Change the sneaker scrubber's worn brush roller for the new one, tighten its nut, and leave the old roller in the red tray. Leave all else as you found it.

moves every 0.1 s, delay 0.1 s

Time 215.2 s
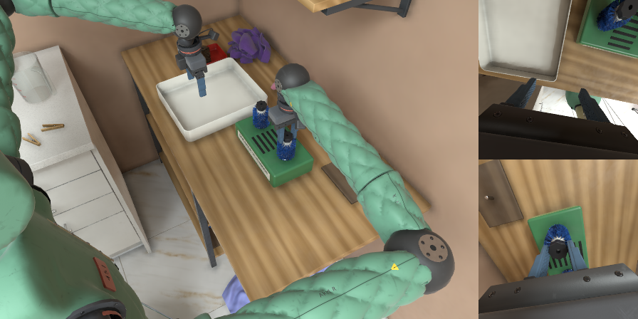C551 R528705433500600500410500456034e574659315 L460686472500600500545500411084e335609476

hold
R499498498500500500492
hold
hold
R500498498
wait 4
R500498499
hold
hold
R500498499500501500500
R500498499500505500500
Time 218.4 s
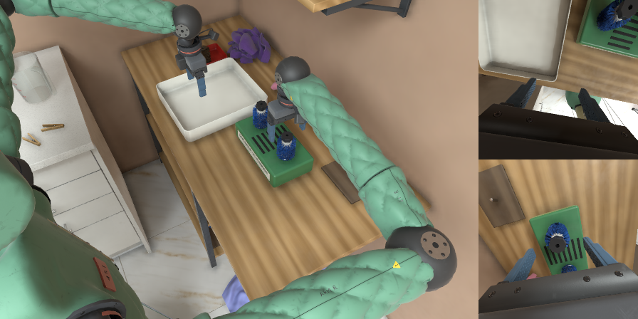C551 R527698433500600499409500459095e574657315 L460686472500600500545500411084e335609476

R502463490
R506466484
R511471477
R515474471
R516476469
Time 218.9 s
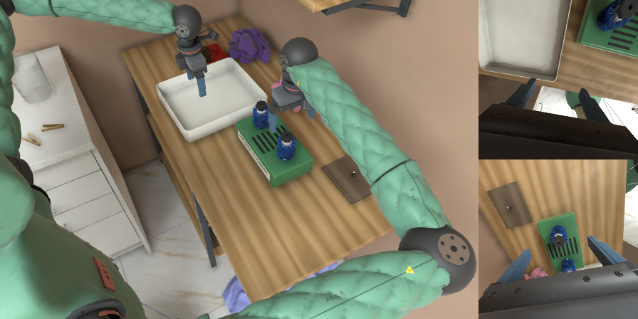C551 R531681424500600500409500459110e578647307 L460686472500600500545500411084e335609476

R517480468e510488474 Le507500502
R518484467e511478470 Le506500502
R517486466e510481469
R517488465e509490468
R517491463e508498468
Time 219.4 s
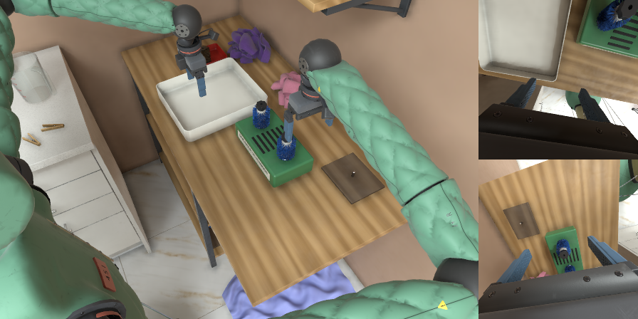C551 R539673408500600500409500458110e582639293 L460686472500600500545500411084e335609476

R518493463
R517493464
R516495464
R514495469
R512497474
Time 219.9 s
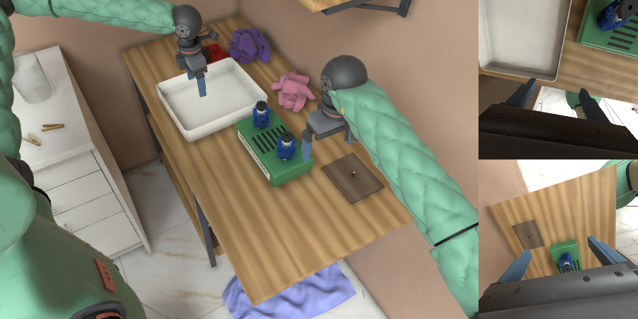C551 R548670389500600500409500459110e586639270 L460686472500600500545500411084e335609476

R509499480
R507499485
R503499491
hold
hold
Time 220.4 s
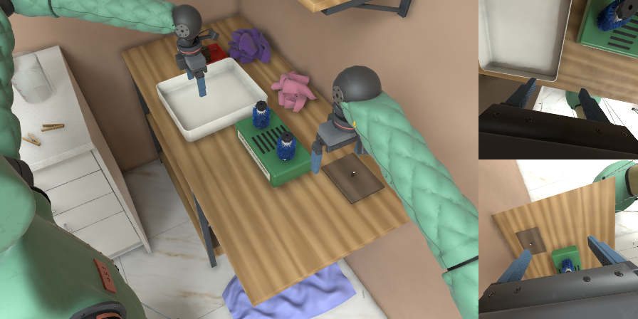C551 R551670382500600499409499459110e586639263 L460686472500600500545500411084e335609476

R500498499
hold
hold
hold
hold
hold
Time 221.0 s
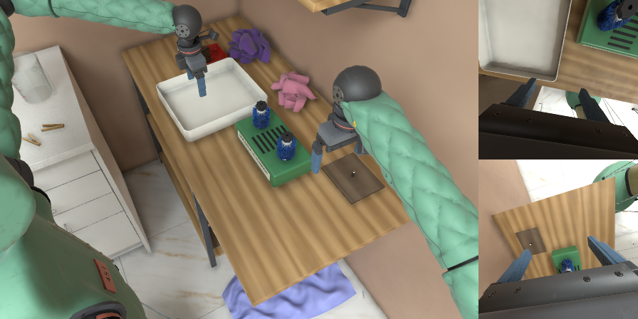C551 R551670382500600499409499459110e586639263 L460686472500600500545500411084e335609476

hold
hold
hold
hold
hold
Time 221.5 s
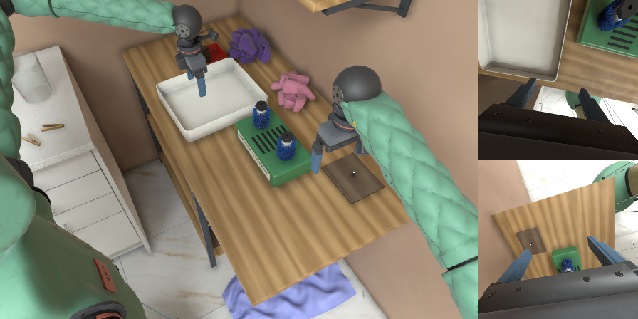C551 R551670382500600499409499459110e586639263 L460686472500600500545500411084e335609476

done
